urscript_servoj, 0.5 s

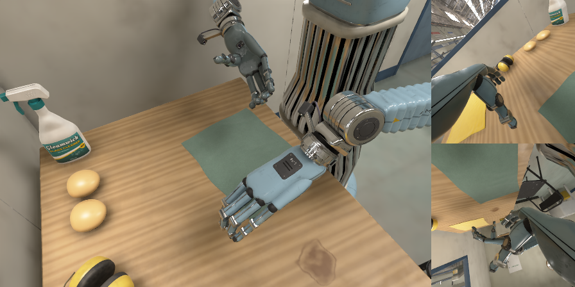R joints 27 46 -59 114 -92 19 3, 400 81 250, 71 66 25, -37 66 -66, 108, tips 16 23 126, 25 155 127, 6 155 127, -11 156 122, -28 156 103. L joints 0 41 -5 102 29 -47 16, 495 338 141, 0 0 -100, -100 0 0, 108, tips 16 -23 126, 25 -155 127, 7 -155 127, -11 -156 122, -28 -156 103. Torso joints 504. Camera 642 567 644, -22 -63 -75, -90 42 -9
servoj([0.4768, 0.8003, -1.0236, 1.9825, -1.6099, 0.3335, 0.0503]) # right
rq_move(0) # right
set_thumb([0.016, 0.023, 0.126]) # right
set_index([0.025, 0.155, 0.127]) # right
set_middle([0.006, 0.155, 0.127]) # right
set_ring([-0.011, 0.156, 0.122]) # right
set_little([-0.028, 0.156, 0.103]) # right
servoj([-0.0072, 0.7092, -0.0860, 1.7880, 0.5002, -0.8272, 0.2762]) # left
rq_move(0) # left
set_thumb([0.016, -0.023, 0.126]) # left
set_index([0.025, -0.155, 0.127]) # left
set_middle([0.007, -0.155, 0.127]) # left
set_ring([-0.011, -0.156, 0.122]) # left
set_little([-0.028, -0.156, 0.103]) # left
set_torso([0.504])

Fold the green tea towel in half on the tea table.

servoj([0.0724, 0.8134, -0.8967, 2.0544, -1.2455, -0.0957, 0.8039]) # right
set_middle([0.007, 0.155, 0.127]) # right
servoj([-0.0073, 0.7086, -0.0858, 1.7890, 0.4981, -0.8280, 0.2770]) # left
